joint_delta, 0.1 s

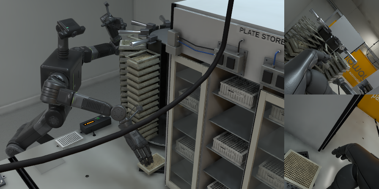R joints -27 119 16 80 -89 45 -121, 551 -574 112, 10 10 -99, 72 -69 0, 96, tips 15 -12 123, 21 106 124, 4 106 125, -13 107 122, -28 103 103. L joints 87 48 -16 128 -89 58 -65, 317 79 502, -15 -99 2, -99 14 -9, 96, tips 15 12 123, 21 -106 124, 4 -106 125, -13 -107 122, -28 -104 102. Torso joints 220. Camera 672 -1754 1069, -9 87 -48, 99 10 0

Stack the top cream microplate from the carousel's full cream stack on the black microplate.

R549477489495509531454500t500500500i500499500m500500500r500500500l500501499
